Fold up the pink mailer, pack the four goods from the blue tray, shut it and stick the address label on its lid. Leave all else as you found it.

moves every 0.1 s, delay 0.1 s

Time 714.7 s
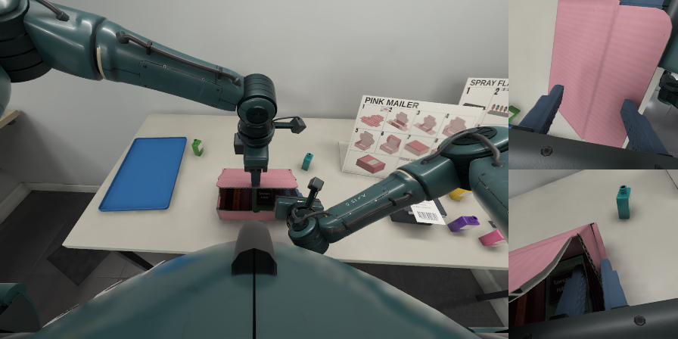C550 R528626333503553585599508492019e591562304 L502601333501599517497517401070e433518312 E500550

R510488481502495490500e509504494
R520495493501493484500e517504488
R529502502500491478500e526500484
R535505506500489473500e530500479
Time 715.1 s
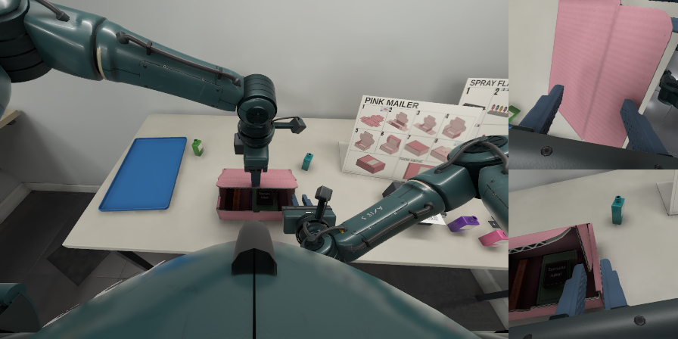C550 R533621325504551586600493500018e596563301 L502601333501599517498517401070e433519312 E500550

R534505509500488473500e530498478
R526504512498488477500e528494480
R517502515495487482500e525490481
R508500519491485487500e521481486
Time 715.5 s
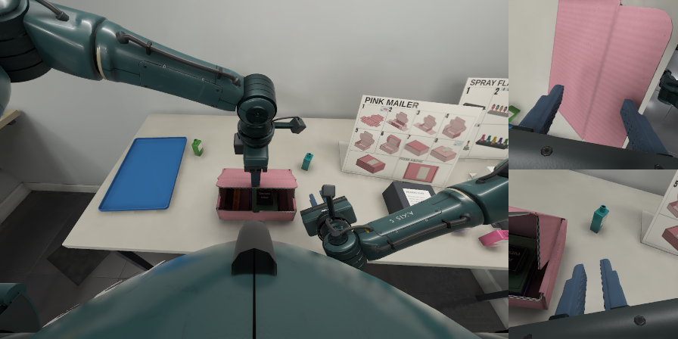C550 R547623328508550586588457517018e608562292 L502601333501599517497517401070e433518312 E500550

R500499526486481490500e518474489
R492496533480476491500e512463496
R488493534478475493500
R487492530481477495500
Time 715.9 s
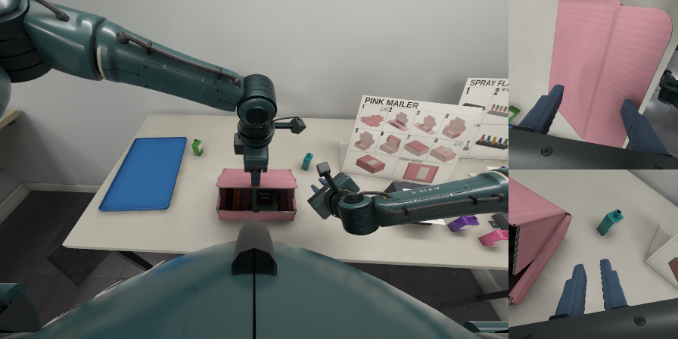C550 R547623340495567574570450550018e615551288 L502601333501599517498517401070e433519312 E500550

R489494525482479495500
R491494524483481495500
R492493524484483495500e478475517
R493494524485483495500e482493514
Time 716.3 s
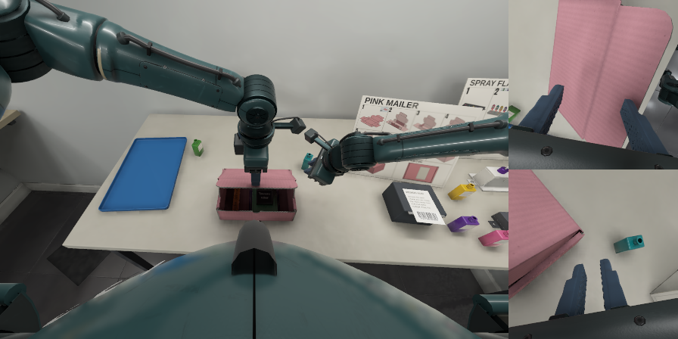C550 R543620350482583552549461578018e609534294 L502601333501599517498517401070e433519312 E500550

R493495522485483496500e481503515
R493496522484483496500
R490497521485483497500
R487501517488485500500
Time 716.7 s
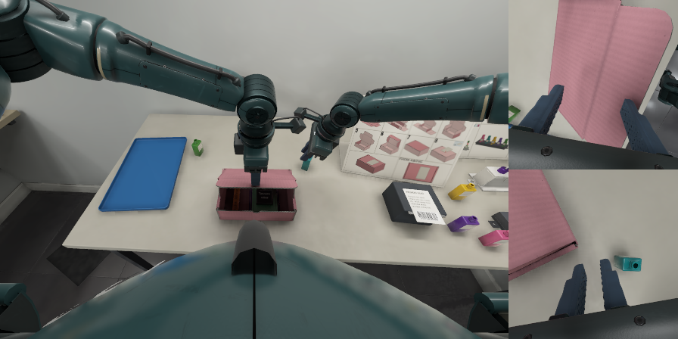C550 R540617363478595523522481596018e600533301 L502601333501599517498517401070e433518312 E500550

R484506514491488502500 L500502499
R479513511495492506500 L500506496
R474520508498496509500 L500512493
R468527508499499513500 L501517490
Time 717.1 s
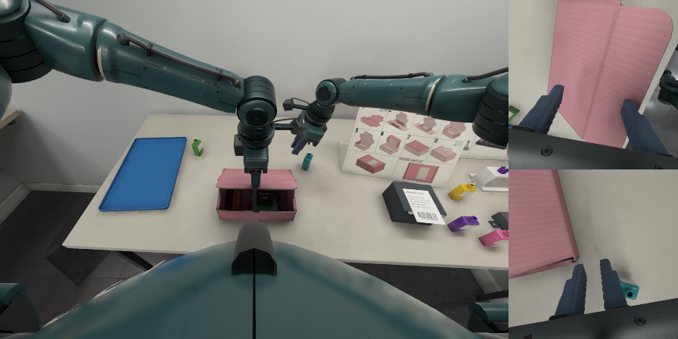C550 R534619369473596506505495600018e589542308 L502601333501599517498517401070e433519312 E500550

R462531508500500516500 L501521489
R464529506501500515500e480533501 L501523489
R469524502501500512500e483526499 L500523489
R477516497501501508500e491517499 L499523490
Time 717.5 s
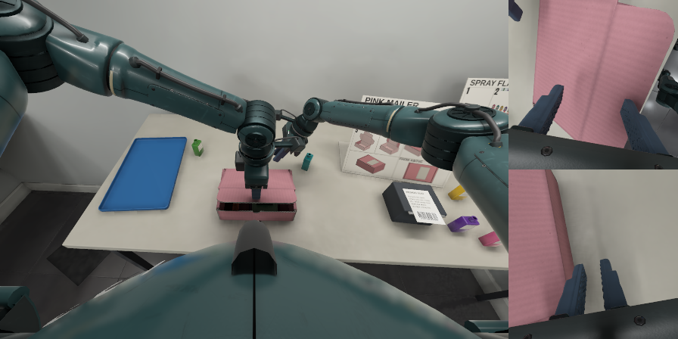C550 R518632372452588504503498600018e580556310 L502610328501599517498517401070e435523314 E500550

R484510491 L499524492
R489504489500500501500 L499524494
R492503490500500501500 L499523495
R496502494 L499515498e506505501
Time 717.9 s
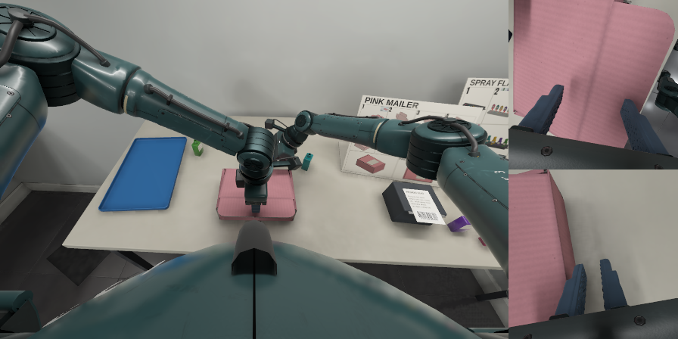C550 R510637369446584504504497600018e578561310 L502620324501599517498517401070e437528315 E500550

Le504499500
hold
hold
hold
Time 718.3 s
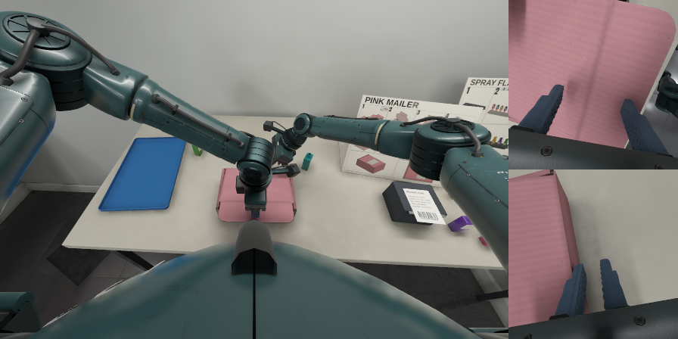C550 R509637368445584505504497600018e579561309 L502624323501599517498517401070e438529315 E500550

R499500496 L499512498495501500500
R500500493500501500500 L498523495492502500500
R500500495 L499524496500501500500
R500500497 L500518500511500500500
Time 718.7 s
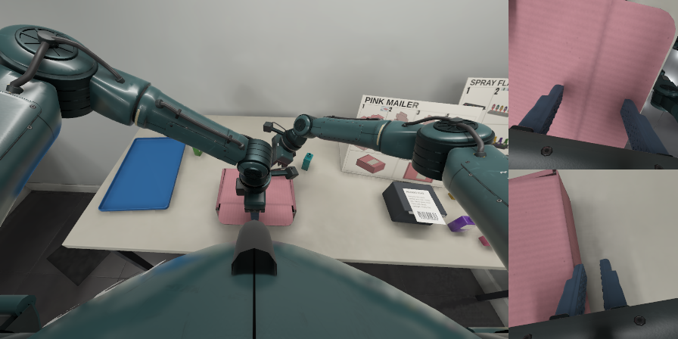C550 R509637367445584505505497600018e580560309 L502627323501599512497512401070e438534316 E500550

L501512502517500500500
L500508503519500500500
L500507506519500499500
L500506508517500499500
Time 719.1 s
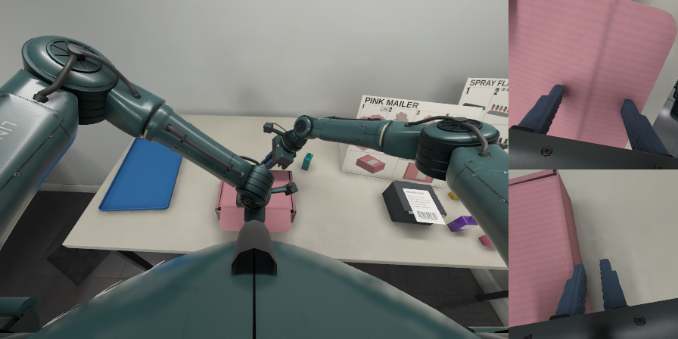C550 R509637366445583505505497600018e581560309 L502634323501595531496531405070e443535317 E500550

L500503509512500499500
L500500510508500500500
L500496512
L500492513500499500500e500491499
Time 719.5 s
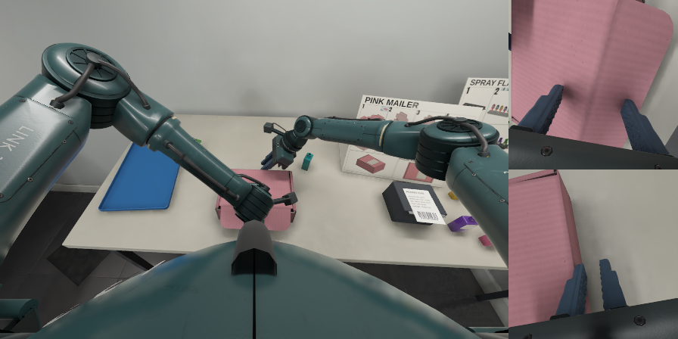C550 R509637366445584506506497600017e581560309 L502634324503589546496546412071e445537316 E500550

L499488514495499500500
L499486514492500501500
L500485512489500501500
L501485510487499500500
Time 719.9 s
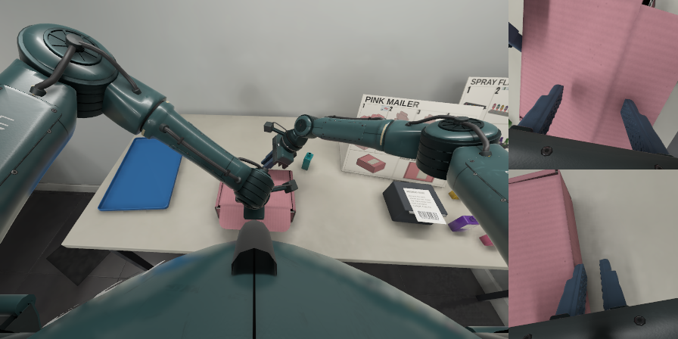C550 R509636366445584506506497600018e581560309 L501629328502592540496540408070e443532316 E500550

L501487510487499500500
L500489511487500500500
L501493510488501500500
L500497510489500500500
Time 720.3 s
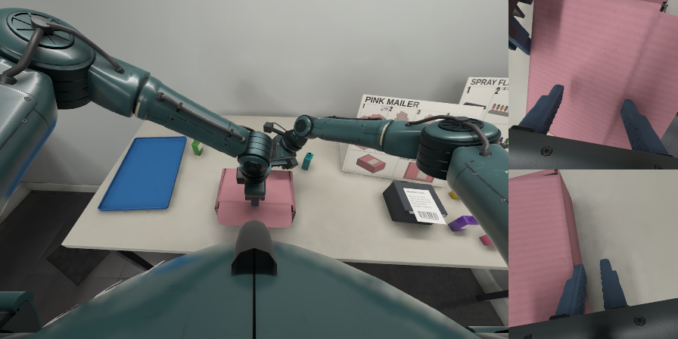C550 R509636366445584505505497600018e581560309 L502624333501598521496521402070e439529315 E500550

L500500508493500500500
L500503506497500500500
L500508500504500500500e506499501
L500510496511500500500e508493500
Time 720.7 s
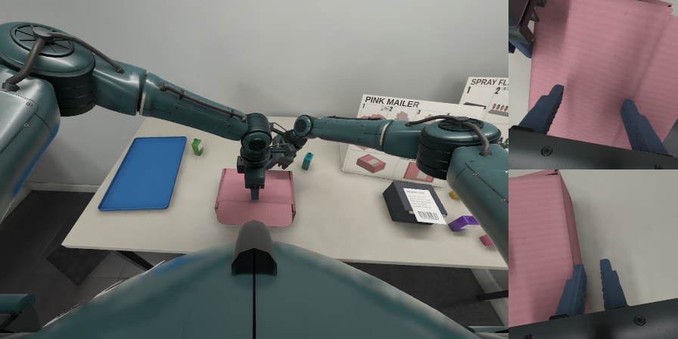C550 R509636366445584505505497600018e581560309 L502623336501600510496510401070e438532316 E500550

L500510494512500500500e510495500
L500511495509500500500e507499500
L501509497500500499500e504505501
L501508498492500500500
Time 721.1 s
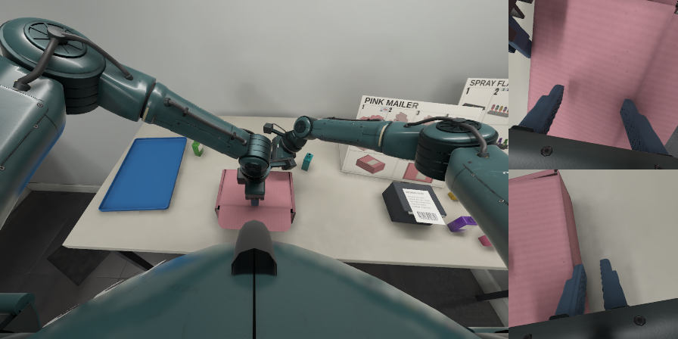C550 R509637366445584505505497600018e581560309 L502629335501597524496524403070e441531316 E500550

L500504500493500500500
L500502500
hold
hold
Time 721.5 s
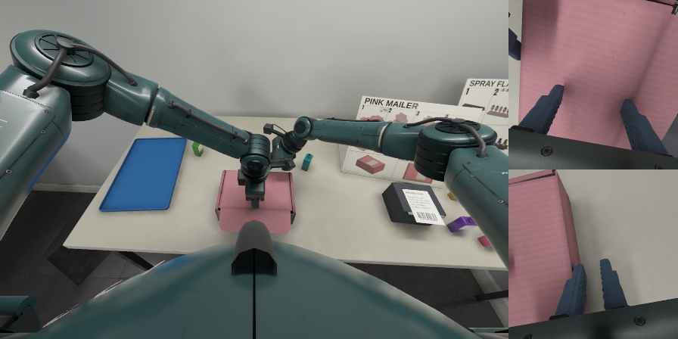C550 R509638366445584505505497600018e581561309 L502631334501599516496516401070e441534316 E500550

R501498507500501500500 L499494496503501500500
R502496513500502500500 L498486491506501500500
R502495513 L497481490506501500500
R501496509500501500500 L498479491504501500500
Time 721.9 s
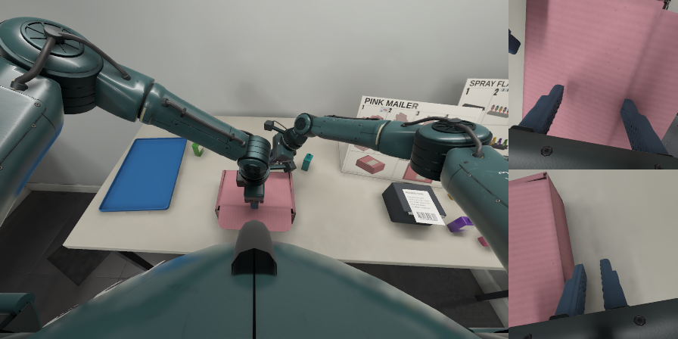C550 R510637369445584506507497600018e579561309 L501627332501598522495522403070e440531316 E500550

R501498506 L499471491e495478495
L501463490498500500500e492474493
L501459490497500500500e491475492
L501459490497500501500e491475491
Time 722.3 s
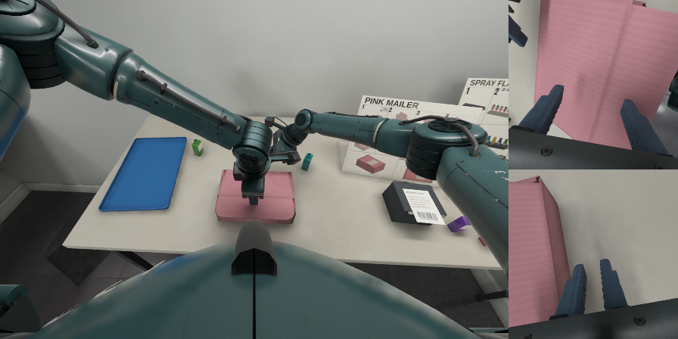C550 R510635371445583506508497600018e578561309 L501613327502597523494523403070e437521313 E500550

L500461490496500501500e491478491
L500464491496500500500e490482492
R500500500 L499472493
L499482495498500500500
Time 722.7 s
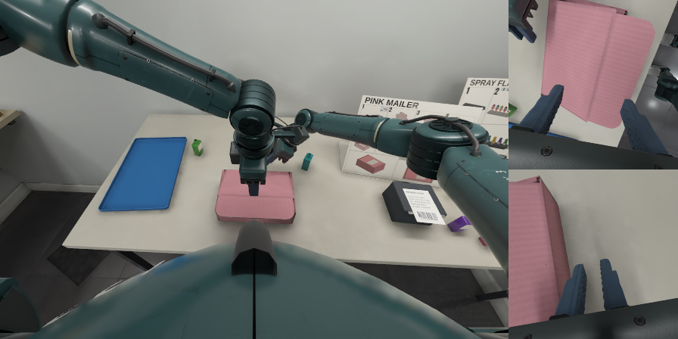C550 R510635371445584507508497600018e578561309 L501596324502598518494518402070e433511310 E500550

L499491498
hold
hold
hold
hold
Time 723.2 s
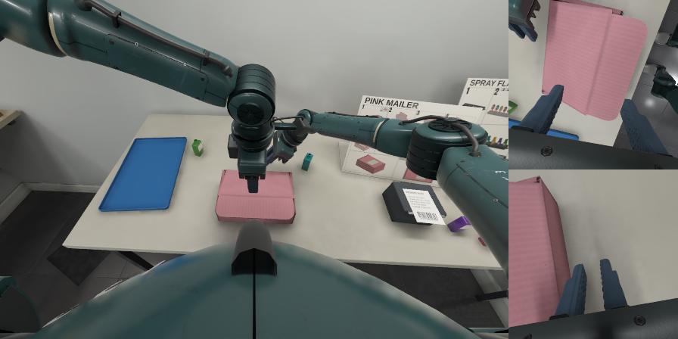C550 R510635371445584507508497600018e578561309 L501593323501599517494517402070e431509309 E500550

hold
L500512500499500500500
L500525501497500500500
L500536502496500500500
L500540502496500501500e509523509
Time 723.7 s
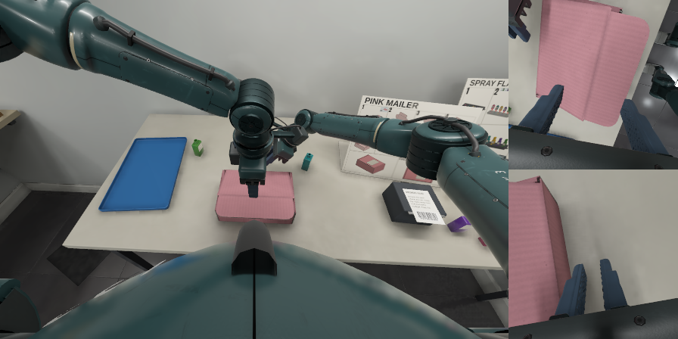C550 R510635371445584507508497600018e578561310 L501600323501599514494514401070e432513310 E500550

L500538502496500500500e509522508
R500500499 L500531502497500500500e506519506
R499502495 L499523501e505514504
R499503491 L500518500
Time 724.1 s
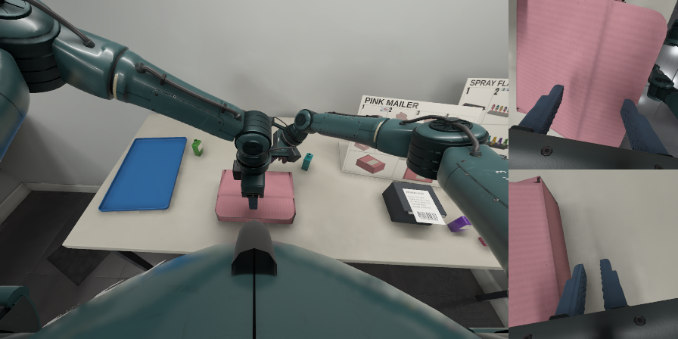C550 R510635371445584506508497600018e578560309 L501615324500600509494509401070e435522314 E500550

R500503489 L501518497
R499504489 L501522495
R499503491 L500523496
R499502493e503495500 L499521497
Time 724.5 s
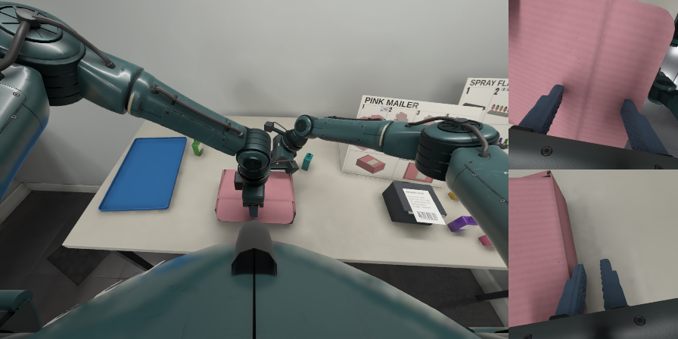C550 R509637366445584507508497600018e581560309 L501624322501600509494509401070e437527315 E500550

L499513498
R499500499
hold
hold
R500500498 L500503498
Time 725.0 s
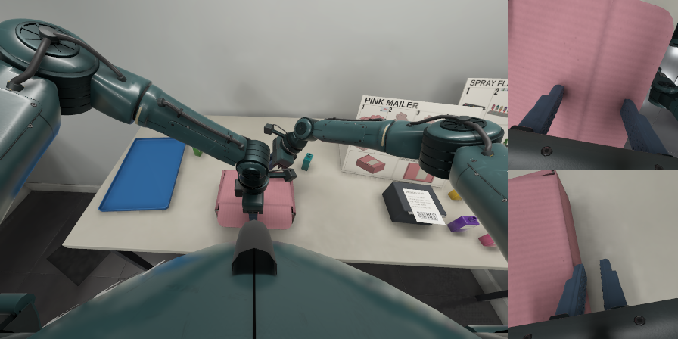C550 R509637365445584507508497600018e582559309 L501629322501600509494509401070e439531316 E500550

L499507496501501500500
R500500499 L499512496506501500500
L499515498512500500500
L500513501517500499500e510510501
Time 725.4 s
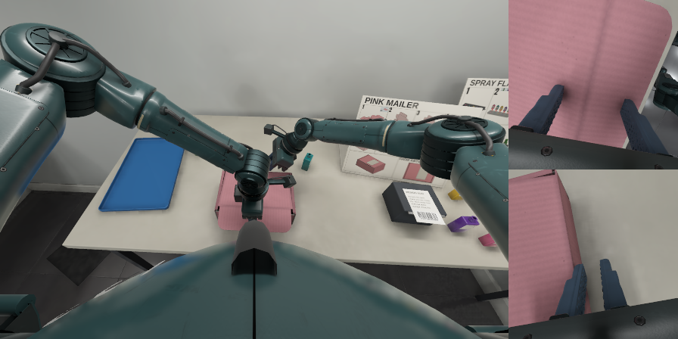C550 R509637364445584507508497600018e582559308 L500632321501599515494515401070e440532316 E500550

L500508503519500499500e507515501
L500505505518500499500
L500503507516500499500
R500500500 L500500509512500499500
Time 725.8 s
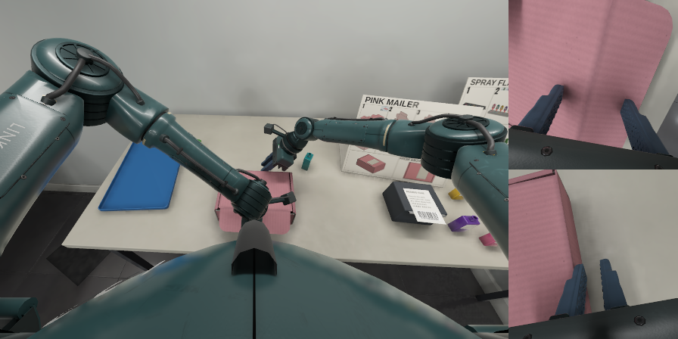C550 R509637365445584507508497600018e583559309 L501635322503592540494540409070e443536316 E500550

L500497510508500500500
L500494511
L500490512499499500500
L499488512494499500500
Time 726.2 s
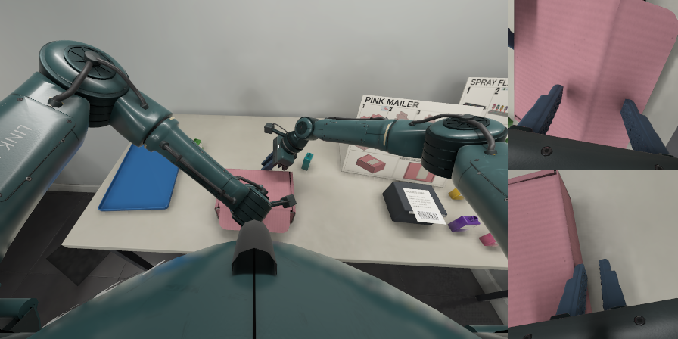C550 R509636365446584507508497600017e583559309 L501634324503588548494548412071e445537316 E500550

L499487512491500501500
L499486511489500501500
L501485510487500501500
L501487510486500501500
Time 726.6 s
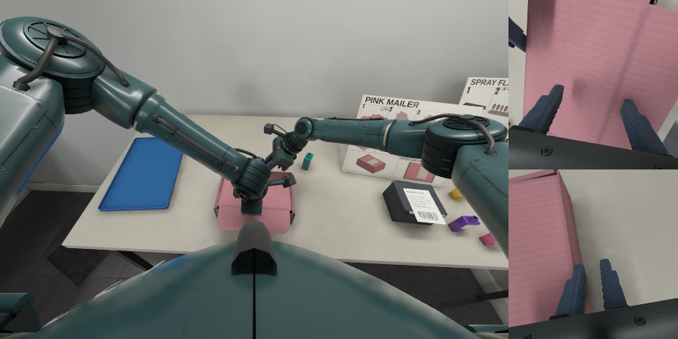C550 R509637364445584507508497600018e583559308 L500628328502593536494536407070e440531316 E500550

L501489511486500500500e494494499
L501492510488500500500
L501496510490500500500
L501501508492500500500
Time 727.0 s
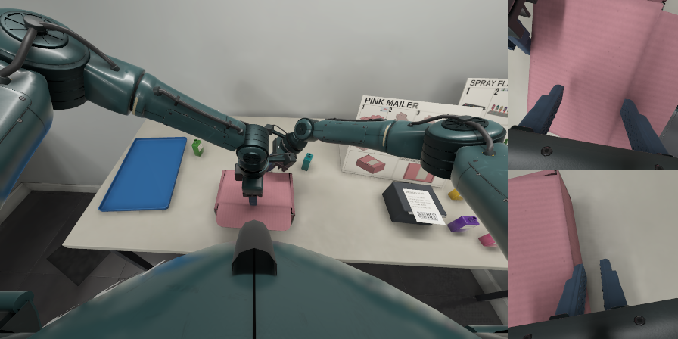C550 R509637364445584507508497600018e582559308 L501624332501599517494517402070e438529315 E500550

L500504506
L499508501505500500500
L500511496511500500500
L500511495512500500500
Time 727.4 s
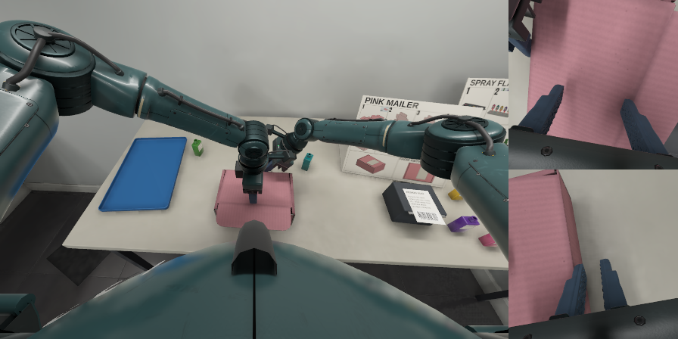C550 R509637364445584506508497600018e582559308 L501626334501599515494515401070e438531315 E500550

L500510496509500500500
L500509498500500500500e504501500
L500508498492500500500
L500504500493500500500
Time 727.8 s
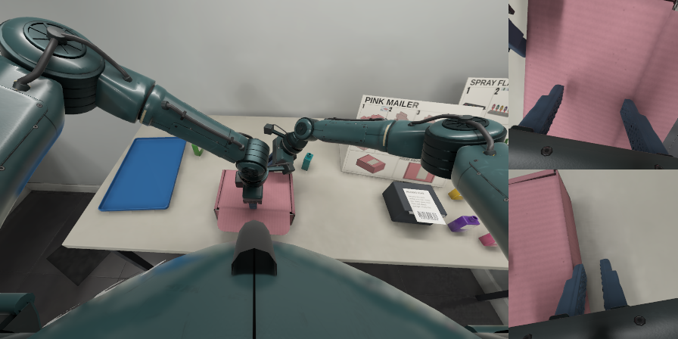C550 R509637364445583507508497600018e583559309 L501629333501597523494523403070e440531316 E500550

hold
hold
R501498507500501499500 L499493496503501500500
R501496514 L499486492506501500500
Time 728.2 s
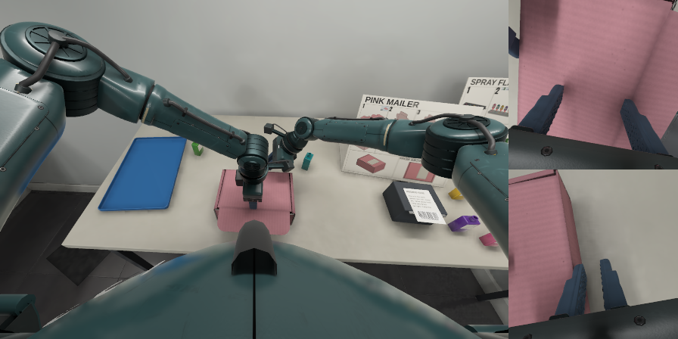C550 R509636364445584507508497600018e583559309 L501630333501599517494517402070e440532316 E500550

R501495514500501500500 L499482490506501500500
R501497511 L499478490504501500500
R501498507500501500500 L499470491
L499462491498500500500e490473493
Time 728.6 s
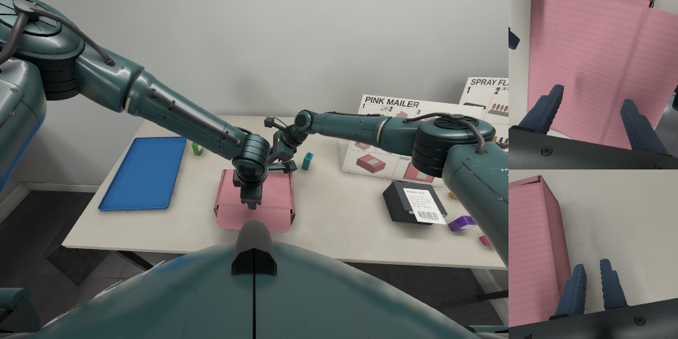C550 R510635370446584507509497600018e579559309 L500621328502597524492525403070e438525315 E500550

L499458491496500500500e489473492
L499458492496500500500e489475491
L500460491497500500500
L500463491497500500500
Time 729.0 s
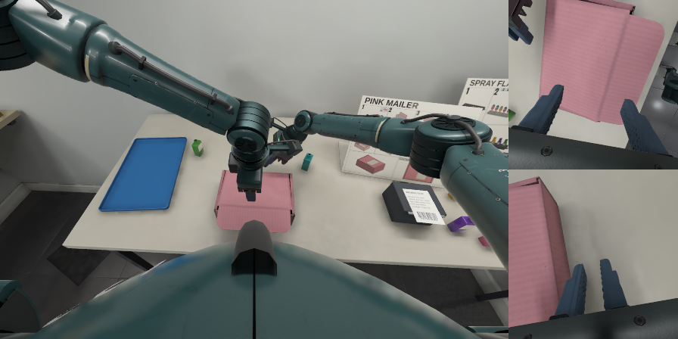C550 R510635370446584507510497600018e579560310 L500604325502598520492520402070e434515311 E500550

L500472492
L500482495498500501500
L500492498
L500498500
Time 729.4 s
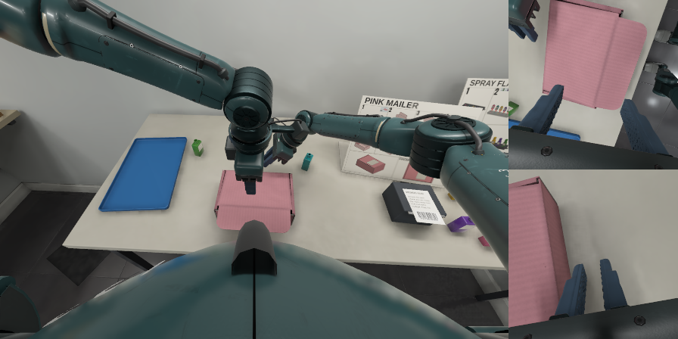C550 R510635370446584508510497599018e579560310 L500593322502598517492518402070e430509308 E500550

hold
hold
L500514500
L500528500499500500500e506513507
L499538499497500500500e508519509
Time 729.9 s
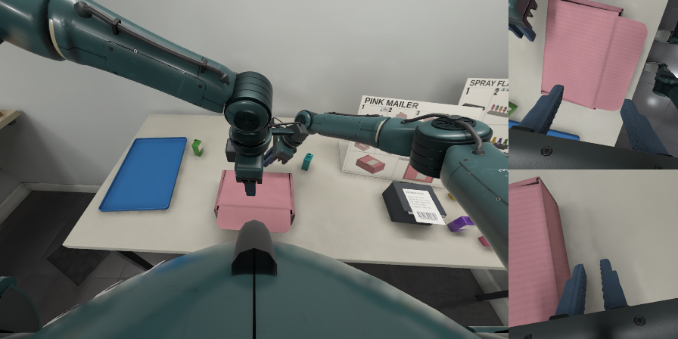C550 R510635371446584508510497599018e579560310 L500597322501599517492517402070e431510309 E500550

R500500500 L499542499497500500500e508522509
L499545499498500500500
R500500499 L500546499498500500500
R500501495 L501542498498500500500
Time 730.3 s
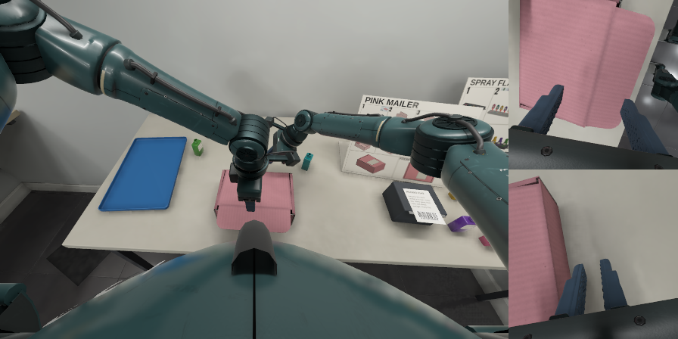C550 R510635370446584508510497599018e579559310 L499615321501599513492513401070e435519313 E500550

R499503490 L502535498498500500500
R499504488 L501525499e507514503
R499504488 L500516500
R499503490 L500504501499500500500
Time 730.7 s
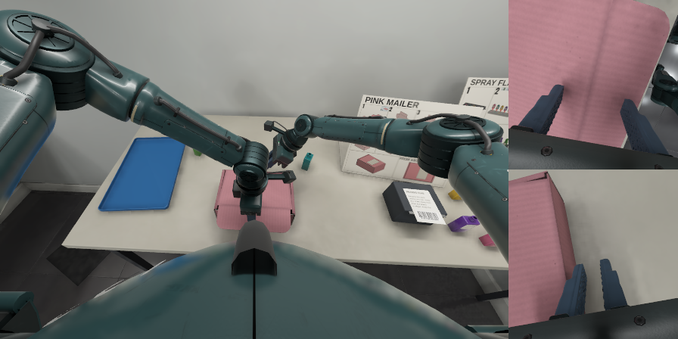C550 R510636366446584508510497599018e581559309 L500628321501599510492510401070e439529315 E500550

R499502493 L499495501498500500500
R500501497 L499494501
hold
hold
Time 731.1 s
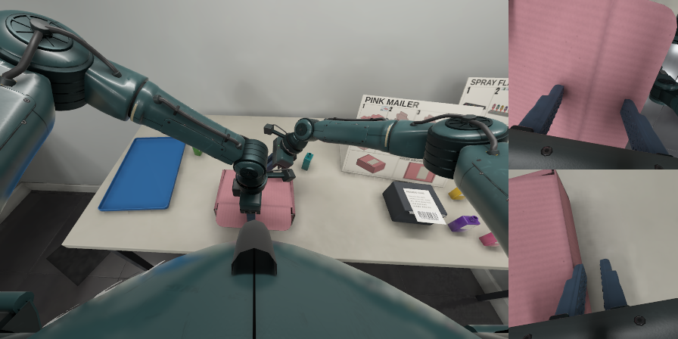C550 R509637364446584508510497599018e583559308 L500628321501600509492509401070e438529315 E500550

hold
L500505498
R500500499 L500510496501499500500
L500514498506499500500
L500515500512500499500e505510502
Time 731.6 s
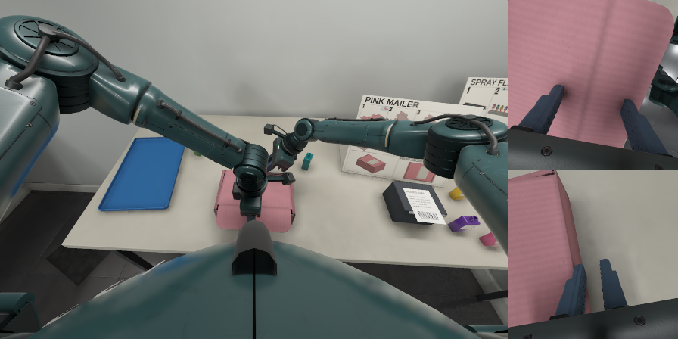C550 R509637364446584508510497599018e583559308 L500630320501600509492509401070e439530315 E500550

L501512502517501499500e504515502
L501508504519500499500
L501505505518500499500
R500500500 L501502506516500498500
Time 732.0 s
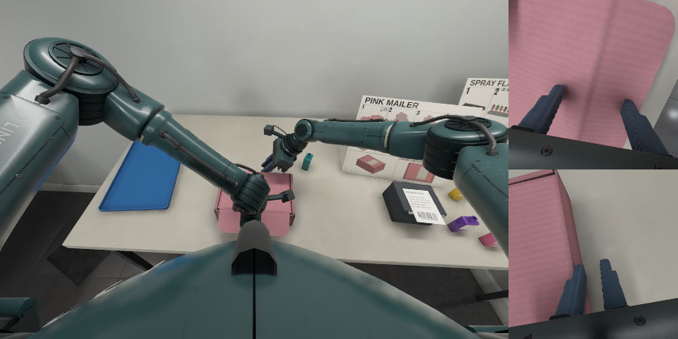C550 R509637364446584508510497599018e583559308 L500635321502594534493534406070e442536316 E500550

L501500507512500499500
L501497509508500499500e500507500
L501494511504500500500e493506500
L500491512499499500500e488499500
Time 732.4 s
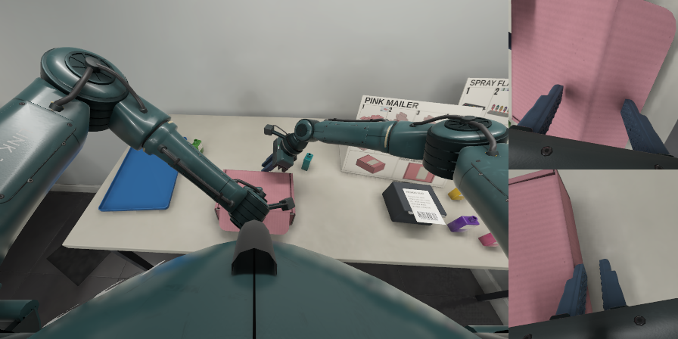C550 R510637364446584508510497599017e583559308 L500634323504588547493548412071e443538316 E500550

L499488512494499501500e489491499
Re499498501 L500486512492500501500
L500485511489500501500
L500485511487500501500
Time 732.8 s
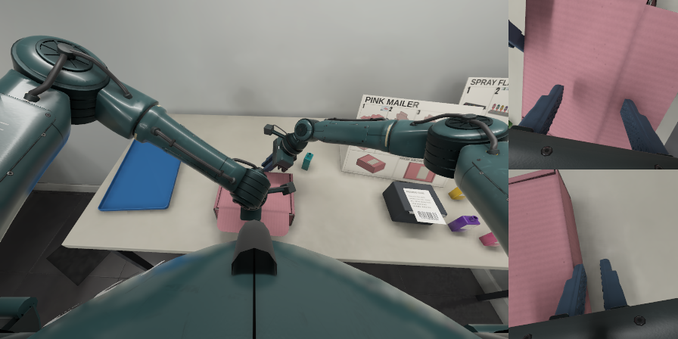C550 R509637364446584508510497599018e583558308 L500630326503591540493540409070e439535316 E500550

L500488511486500501500
L502489511486500500500
L502492510487500500500
L500497509489500500500
